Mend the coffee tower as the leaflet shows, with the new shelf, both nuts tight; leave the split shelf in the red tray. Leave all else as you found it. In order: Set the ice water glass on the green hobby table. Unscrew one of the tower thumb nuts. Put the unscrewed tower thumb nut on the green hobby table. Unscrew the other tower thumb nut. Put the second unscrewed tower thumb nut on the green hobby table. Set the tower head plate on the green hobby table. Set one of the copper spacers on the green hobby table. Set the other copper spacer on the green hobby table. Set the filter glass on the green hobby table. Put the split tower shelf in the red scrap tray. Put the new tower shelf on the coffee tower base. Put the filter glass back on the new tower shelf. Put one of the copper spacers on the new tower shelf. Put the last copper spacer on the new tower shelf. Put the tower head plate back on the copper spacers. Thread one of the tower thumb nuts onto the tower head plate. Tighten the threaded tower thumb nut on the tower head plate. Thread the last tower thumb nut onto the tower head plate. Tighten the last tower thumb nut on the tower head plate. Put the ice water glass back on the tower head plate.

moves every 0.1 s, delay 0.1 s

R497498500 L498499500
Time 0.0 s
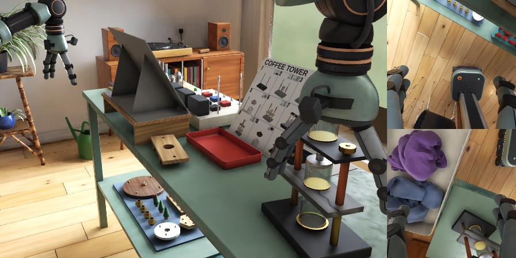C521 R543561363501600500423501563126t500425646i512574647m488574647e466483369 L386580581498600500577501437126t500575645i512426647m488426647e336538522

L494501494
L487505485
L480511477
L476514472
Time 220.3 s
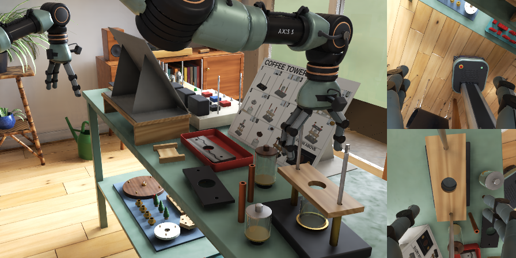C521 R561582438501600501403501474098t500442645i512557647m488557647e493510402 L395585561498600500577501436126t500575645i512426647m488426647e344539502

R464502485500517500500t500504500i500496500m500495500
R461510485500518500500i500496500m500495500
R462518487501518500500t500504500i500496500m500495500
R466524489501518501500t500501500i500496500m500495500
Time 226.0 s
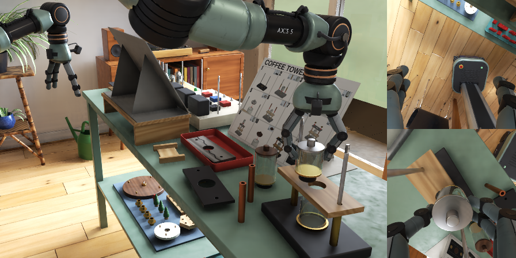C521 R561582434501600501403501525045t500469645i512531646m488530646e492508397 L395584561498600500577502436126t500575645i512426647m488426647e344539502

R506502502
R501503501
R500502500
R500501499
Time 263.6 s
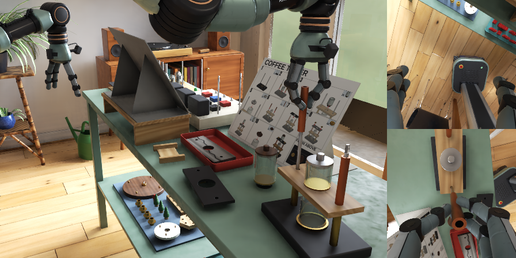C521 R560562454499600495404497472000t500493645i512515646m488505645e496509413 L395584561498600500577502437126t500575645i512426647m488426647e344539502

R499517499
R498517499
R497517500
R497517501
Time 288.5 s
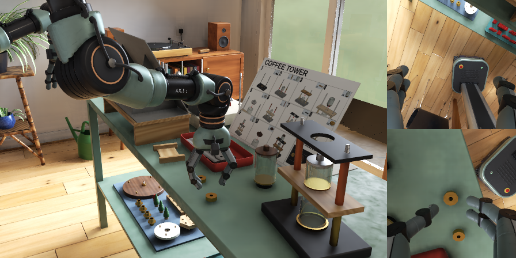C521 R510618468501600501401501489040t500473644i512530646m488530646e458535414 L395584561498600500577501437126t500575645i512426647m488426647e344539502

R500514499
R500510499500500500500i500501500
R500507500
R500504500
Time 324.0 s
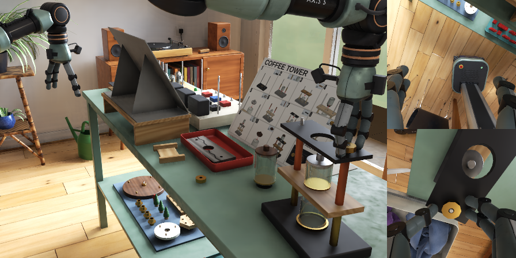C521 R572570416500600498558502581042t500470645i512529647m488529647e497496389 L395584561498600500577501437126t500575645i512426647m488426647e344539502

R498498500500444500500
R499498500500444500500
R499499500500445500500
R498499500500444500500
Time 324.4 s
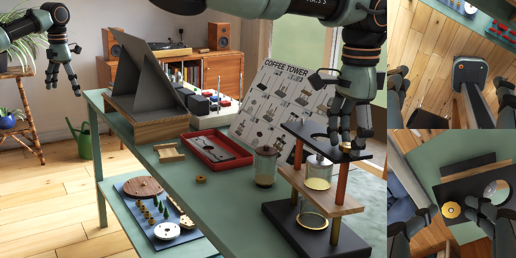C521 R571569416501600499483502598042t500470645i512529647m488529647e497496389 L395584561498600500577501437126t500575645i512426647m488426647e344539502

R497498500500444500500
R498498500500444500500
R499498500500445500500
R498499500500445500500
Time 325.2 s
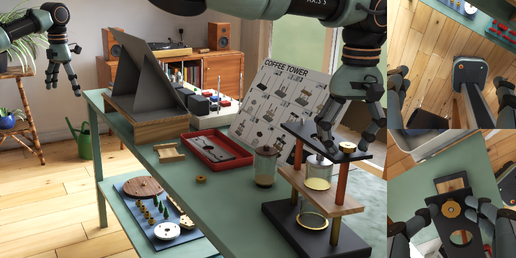C521 R570570416501600501400501490042t500470645i512529647m488529647e497496390 L395584561498600500577501437126t500575645i512426647m488426647e344539502

R498499500500500499500t500504500i500496500m500495500
Rt500505500i500495500
Rt500505500i500495500m500494500
Rt500505500i500495500m500494500
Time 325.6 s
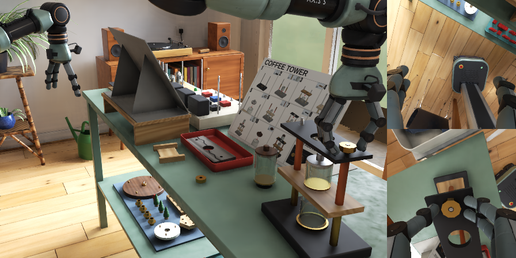C521 R570570416502600501401502488036t500473645i512526647m488526647e497496389 L395584561498600500577501437126t500575645i512426647m488426647e344539502

Rt500505500i500495500m500494500
Rt500505500i500495500m500494500
Rt500499500i500495500m500494500
Rt500499500i500495500m500494500
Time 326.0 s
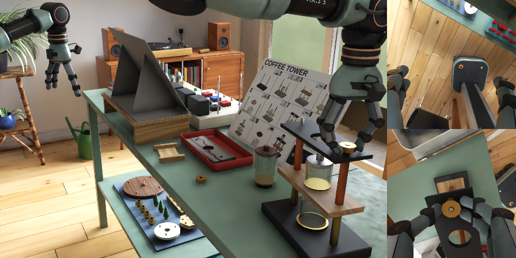C521 R570570416502600501401502488025t500478646i512521647m488519647e497496389 L395584561498600500577502437126t500575645i512426647m488426647e344539502

Ri500498500m500494500
Rt500510497i500496498m500495498
Rt500518493i500490496m500490495
Rt500519493i500490496m500490495
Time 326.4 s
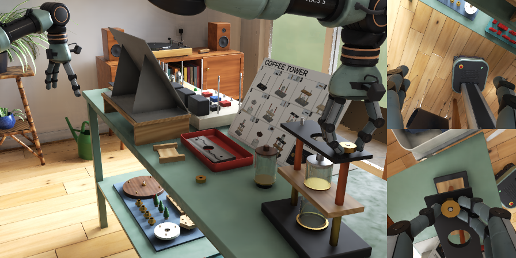C521 R569570416502600501401502488022t500477646i512518647m488515647e497496389 L395584561498600500577501437126t500575645i512426647m488426647e344539502

R499498500500504500500t500516495
R498497499500522500500t500516495i500490497m500489496
R497497499500542500500i500489496m500488495
R497498499500554500500t500516494
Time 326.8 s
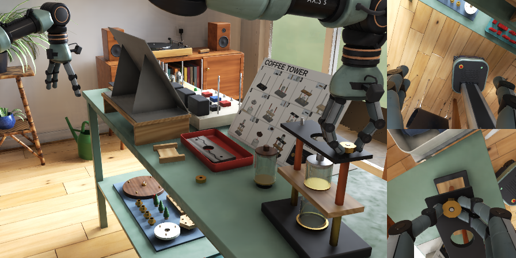C521 R570570416501600501400501501020t500480645i512518646m488516647e497496389 L395584561498600500577502437126t500575645i512426647m488426647e344539502

R497498499500555500500t500518492i500487495m500486494
R497498500500556500500t500521491i500486495m500485494
R497498500500556500500i500485495m500484494
R497498500500556500500
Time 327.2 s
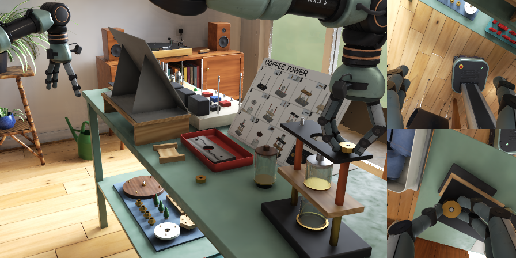C521 R571570416502600499430502572019t500480645i512517646m488515646e497496389 L395584561498600500577502437126t500575645i512426647m488426647e344539502

R497498500500556500500
R497498501500555500500
R497498501500555500500
R497498500501556500500
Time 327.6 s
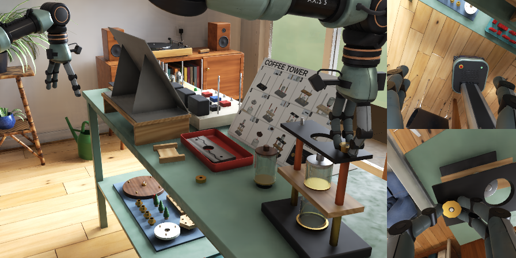C521 R572570416501600498503502600019t500480645i512517646m488515646e497496389 L395584561498600500577502436126t500575645i512426647m488426647e344539502

R497497500501556500500
R497497501500556500500
R497498502500555500500
R498498502500556500500
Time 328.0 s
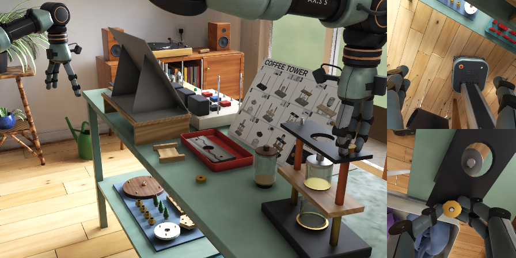C521 R572570415499600498575502567019t500480645i512517646m488515647e497496389 L395584561498600500577502436126t500575645i512426647m488426647e344539502

R498498502500555500500
R498498502500556500500
R498498502500555499500
R499498502500555499500
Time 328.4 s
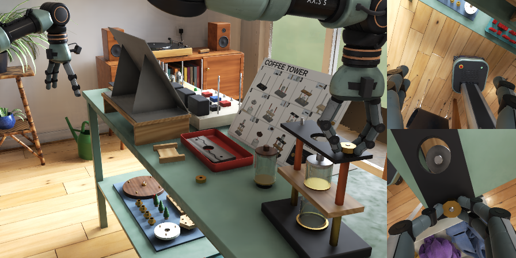C521 R572570414498600499600502491019t500480645i512517646m488515647e497496390 L395584561498600500577502436126t500575645i512426647m488426647e344539502

R499498502501555500500
R499498501501556500500
R500498501500556500500
R499498501500556500500
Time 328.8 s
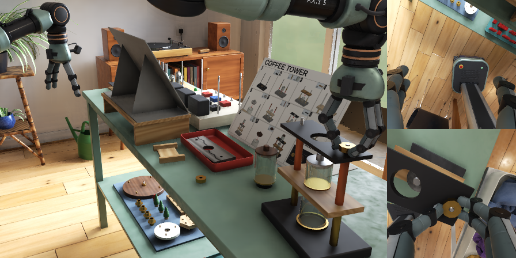C521 R571570414498600501563502422019t500480645i512517646m488515647e497496390 L395584561498600500577502436126t500575645i512426647m488426647e344539502

R499498501500557499500
R499498501500556499500
R499498500500556500500
R499498500500556500500
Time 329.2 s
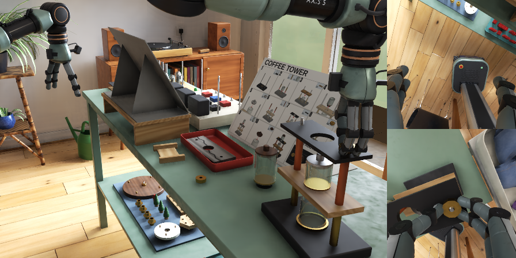C521 R570570414499600501488501401019t500480645i512517646m488515647e497496390 L395584561498600500577502437126t500575645i512426647m488426647e344539502

R499498500500552500500
R499498500500534499500
R498498500500513499500
hold
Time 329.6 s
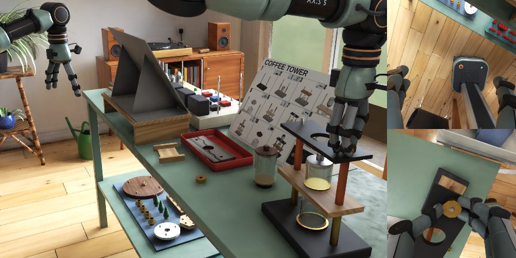C521 R570570415500600501428501431019t500480645i512517646m488516647e497496390 L395584561498600500577501437126t500575645i512426647m488426647e344539502

hold
Rt500516494i500488496m500488495
Rt500505499i500496499m500496499
Rt500499500i500501500m500501500
Rt500498500i500502500m500502500
Rt500497500i500503500m500503500
R499499499t500496500i500504500m500504500
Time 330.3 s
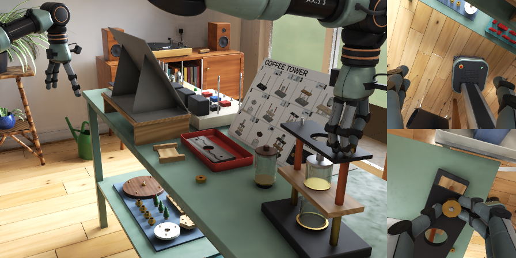C521 R569570415501600501427502432023t500478646i512519647m488517647e497496389 L395584561498600500577501437126t500575645i512426647m488426647e344539502

Rt500491500i500510500m500513500
R498499500t500494500m500514500
Ri500506500m500513499
Rm500509499
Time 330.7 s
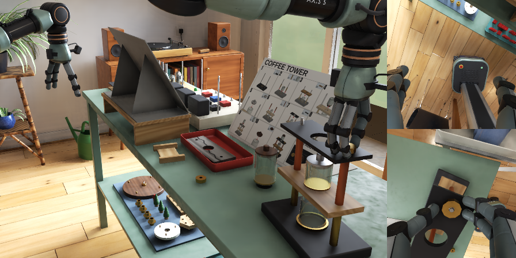C521 R570570415501600501427501432039t500471646i512527647m488527647e497496389 L395584561498600500577502437126t500575645i512426647m488426647e344539502

R498499500500496500500t500499500m500502500
R499499499500478500500i500501500m500497501
R499499499500457500500
R498499500500447500500i500501500m500496500
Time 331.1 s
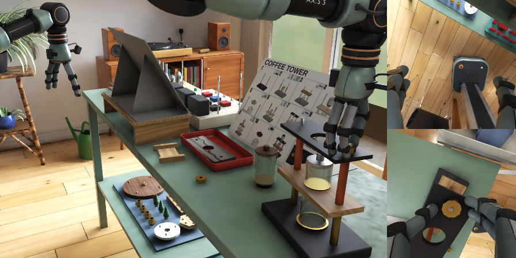C521 R570570415500600501436501423044t500470646i512529647m488533647e497496390 L395584561498600500577501437126t500575645i512426647m488426647e344539502

R498499500500446500500
R498499500500445500500
R498499500500445500500
R498499501500443500500
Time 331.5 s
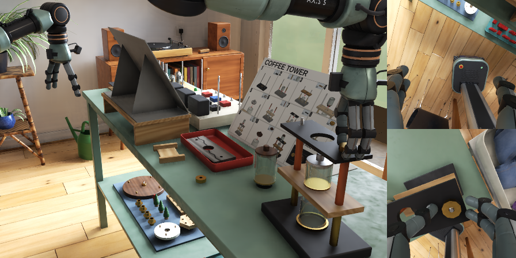C521 R570570414499600501508501400043t500470646i512529647m488530647e497496390 L395584561498600500577501437126t500575645i512426647m488426647e344539502

R498499500500444500500
R498499500500444500500t500500499
R498499500500445500500i500498500
R498499500500443500500
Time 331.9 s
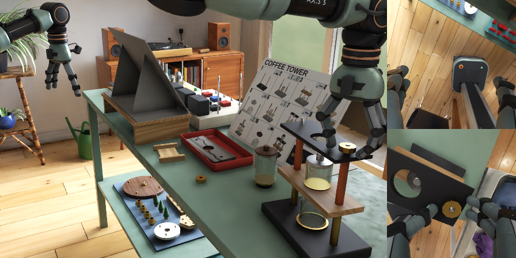C521 R571570414498600500578502437044t500470646i512531647m488529647e497496390 L395584561498600500577501436126t500575645i512426647m488426647e344539502

R499499500500445500500i500498500
R499499500500445500500t500500501
R498499500500444500500
R498498500500444500500
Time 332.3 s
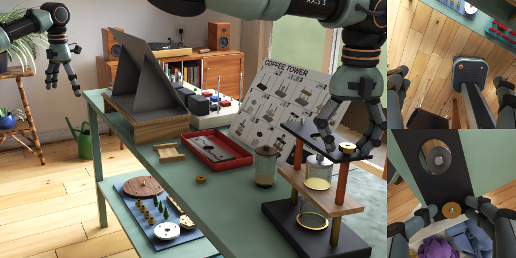C521 R572570415499600499599501513042t500470645i512529647m488529647e497496390 L395584561498600500577501437126t500575645i512426647m488426647e344539502

R498499499500445500500
R498499500500445500500
R498498500500445500500i500501500
R499498500500444500500
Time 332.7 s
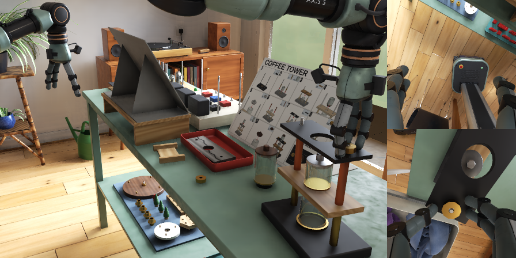C521 R572570416500600498559501581042t500470646i512528647m488529647e497496389 L395584561498600500577502437126t500575645i512426647m488426647e344539502

R499498499500444500500
R499499500500445500500
R499499500500445500500
R498498500500446500500
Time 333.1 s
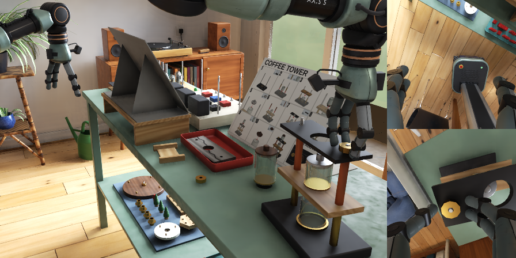C521 R571570416501600499481501598043t500470646i512529647m488529647e497496390 L395584561498600500577501437126t500575645i512426647m488426647e344539502

R498498500500445500500
R498498499500445499500
R498498500500444499500
R498498500500445500500
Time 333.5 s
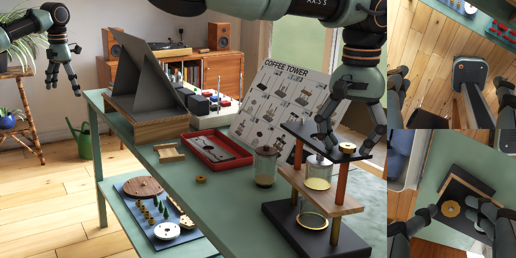C521 R570570417501600500416501555043t500470646i512529647m488529647e497496390 L395584561498600500577501437126t500575645i512426647m488426647e344539502

R498498501500449500500
R498499501500467500500
hold
hold
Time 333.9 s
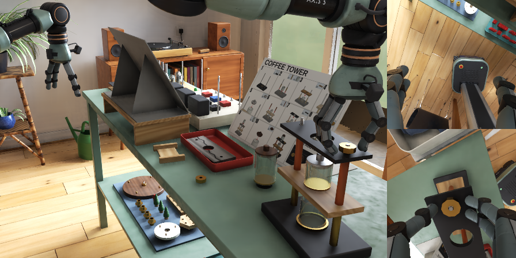C521 R570570416501600501401501490043t500470646i512529647m488529647e497496390 L395584561498600500577501437126t500575645i512426647m488426647e344539502

R498498499t500505500i500496500m500496500
Rt500506500i500495500m500495500
Rt500506500i500495500m500495500
Rt500506500i500495500m500495500
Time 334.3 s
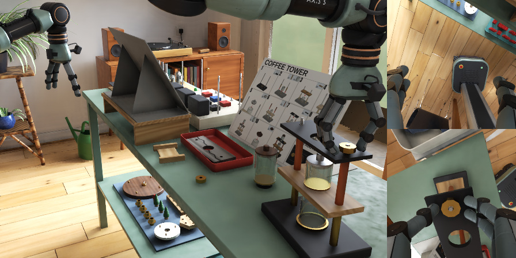C521 R570570416501600501401501488036t500473646i512526647m488527647e497496389 L395584561498600500577502436126t500575645i512426647m488426647e344539502

Rt500506500i500495500m500495500
Rt500503500i500495500m500495500
Rt500500499i500495500m500495500
Ri500495500m500495500
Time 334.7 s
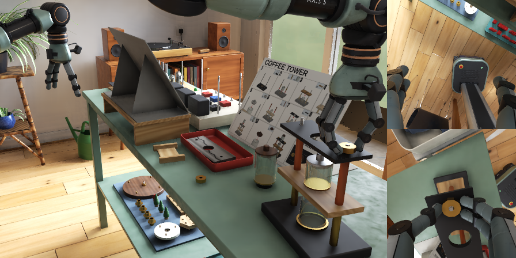C521 R570570416501600501401501489026t500478646i512521647m488521647e497496390 L395584561498600500577502437126t500575645i512426647m488426647e344539502

R498498500500503500500i500498500m500495500
R498498500500522500500i500501500m500495500
R499499500500543500500i500501500m500495500
R499499500500554500500t500504499i500496499m500497499
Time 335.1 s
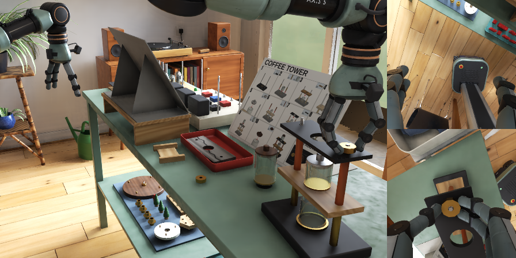C521 R570570416501600501400501501024t500476645i512519647m488516647e497496390 L395584561498600500577501437126t500575645i512426647m488426647e344539502

R498499499500555500500t500511497i500490497m500493497
R498499498500556500500t500517494i500486495m500489495
R498498498500553500500i500489496
R497498499500533500500t500517494i500488496
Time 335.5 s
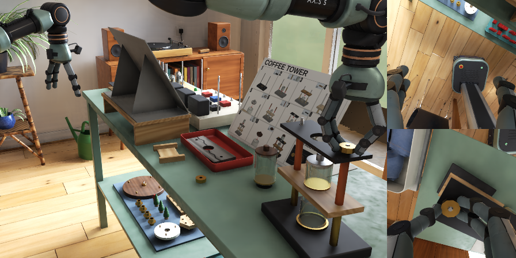C521 R571570417501600500431501572020t500478645i512516646m488514646e497496390 L395584561498600500577502437126t500575645i512426647m488426647e344539502

R497498499500514500500t500518493i500486495m500487495
Rt500520492i500485494m500486494
hold
R497498499499503500500
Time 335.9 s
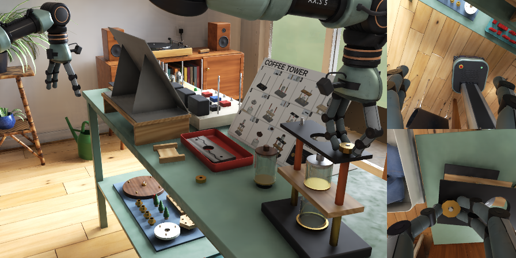C521 R571570417501600500455501590019t500479645i512516646m488514646e497496390 L395584561498600500577502437126t500575645i512426647m488426647e344539502

R497498499499522500500
R497498499500539500500
R497498499500530500500
hold
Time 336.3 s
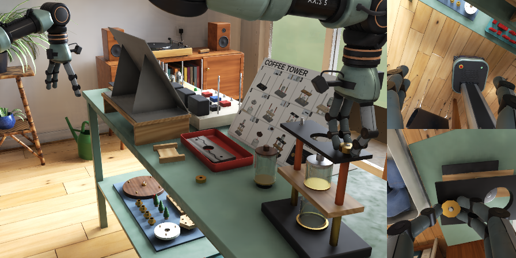C521 R572570416501600499483501598019t500479645i512516646m488514646e497496390 L395584561498600500577502437126t500575645i512426647m488426647e344539502

hold
hold
R496498499500522500500
R496498499500541500500
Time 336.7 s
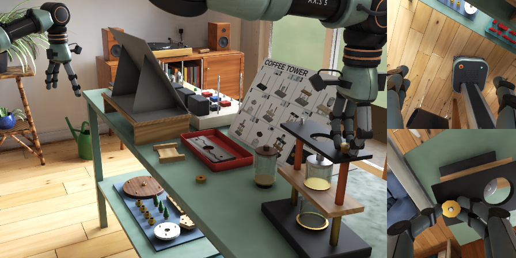C521 R572570416501600499494501600019t500479645i512516646m488514646e497496390 L395584561498600500577502437126t500575645i512426647m488426647e344539502

R496498499500532500500
R496498500500513500500
hold
hold
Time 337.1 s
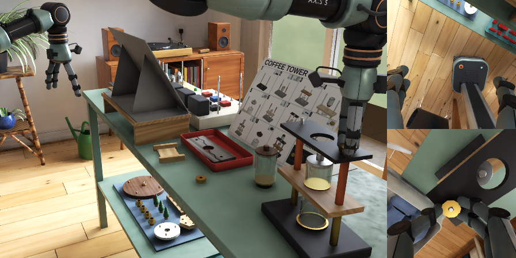C521 R572570416500600499533501594019t500479645i512516646m488514646e497496389 L395584561498600500577502437126t500575645i512426647m488426647e344539502

R496498500500521500500
R496498500500540500500
R497498500500532500500
R497498500500512500500
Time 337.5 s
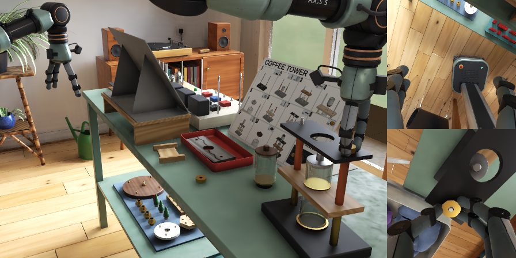C521 R573570415500600499559501581019t500479645i512516646m488514646e497496389 L395584561498600500577502436126t500575645i512426647m488426647e344539502

hold
hold
R496498501500522500500
R496498501500541500500
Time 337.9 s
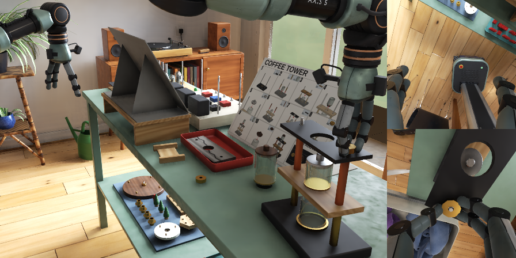C521 R573570415500600499567501574019t500479645i512516646m488514646e497496389 L395584561498600500577502436126t500575645i512426647m488426647e344539502

R497498501500531500500
R497498501500512500500
hold
hold
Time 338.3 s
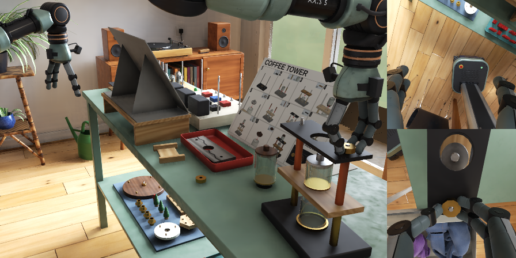C521 R572570414499600499591501542019t500479645i512516646m488514646e497496389 L395584561498600500577502436126t500575645i512426647m488426647e344539502

R497498501500521500500
R497498502500540500500
R497498502500532500500
R497498502500512500500
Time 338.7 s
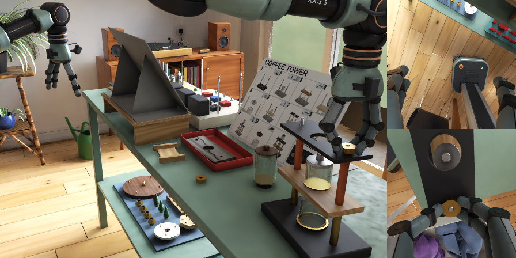C521 R572570414499600499599501514019t500479645i512516646m488514646e497496389 L395584561498600500577502436126t500575645i512426647m488426647e344539502

hold
R497498502501500500500
hold
hold
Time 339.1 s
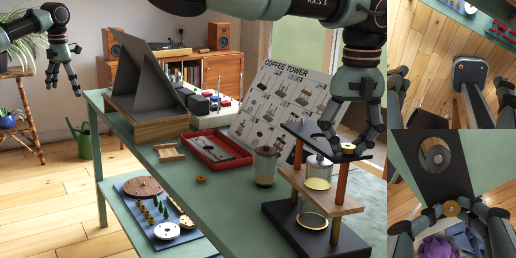C521 R572570414499600499600501503019t500479645i512516646m488514646e497496389 L395584561498600500577502436126t500575645i512426647m488426647e344539502

R498498502500522500500
R498498502500540500500
R498498502500532500500
hold
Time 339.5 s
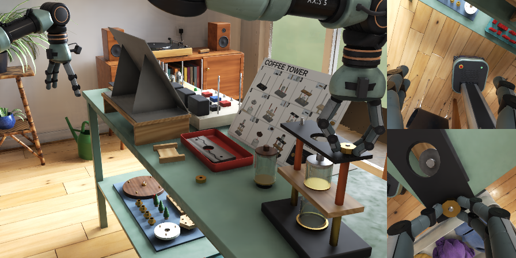C521 R572570414498600499597501475019t500479645i512516646m488514646e497496390 L395584561498600500577501436126t500575645i512426647m488426647e344539502

hold
hold
R498498502500522500500
R498498502500541500500
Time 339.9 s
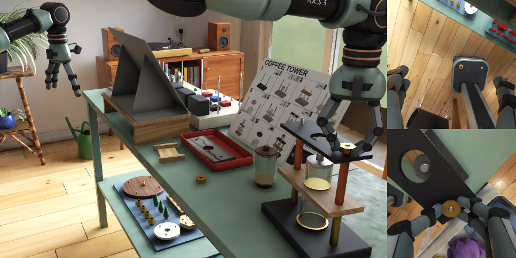C521 R572570414498600499593501463019t500479645i512516646m488514646e497496390 L395584561498600500577502436126t500575645i512426647m488426647e344539502

R498498502501532500500
hold
R499498502500502500500
hold
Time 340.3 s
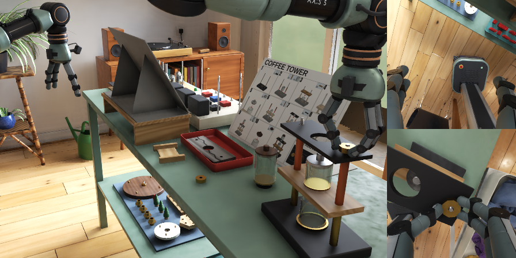C521 R571570413498600500572502430019t500479645i512516646m488514646e497496390 L395584561498600500577502436126t500575645i512426647m488426647e344539502

hold
R499498502501522499500
R499499502501541499500
R499499502500533500500
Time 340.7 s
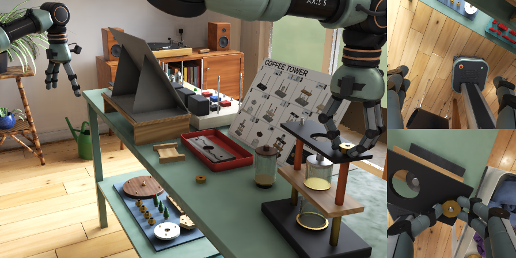C521 R571570413498600500563501423019t500479645i512516646m488514646e497496390 L395584561498600500577502436126t500575645i512426647m488426647e344539502

hold
hold
hold
R499498502501522499500
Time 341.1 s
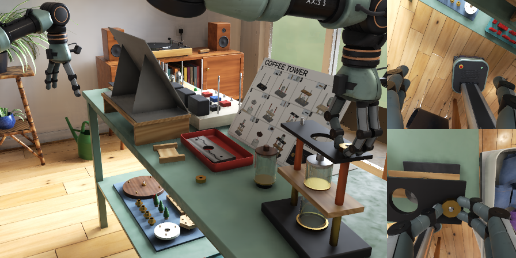C521 R570570414498600501538501408019t500479645i512516646m488514646e497497390 L395584561498600500577501436126t500575645i512426647m488426647e344539502

R499498502500541499500
R500498501500532500500
hold
R500498501
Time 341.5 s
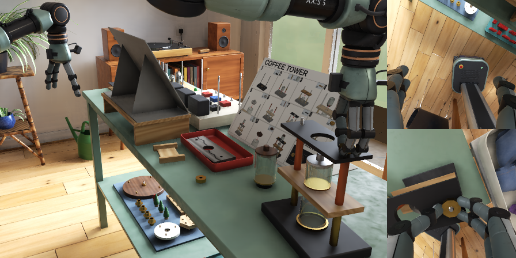C521 R570570414499600501502501400019t500479645i512516646m488514646e497496390 L395584561498600500577501437126t500575645i512426647m488426647e344539502

Rm500484493
R500498501500502499500
R500498501500512499500
R500498502501521500500
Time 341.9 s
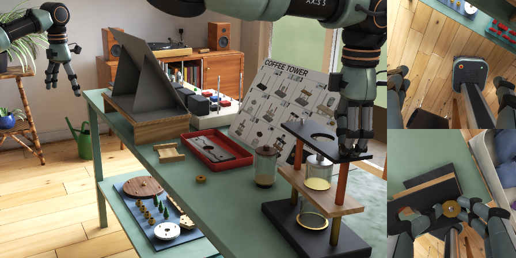C521 R570570414499600501497501400019t500479645i512516646m488514646e497496390 L395584561498600500577502437126t500575645i512426647m488426647e344539502

R500498502501517500500
hold
hold
hold
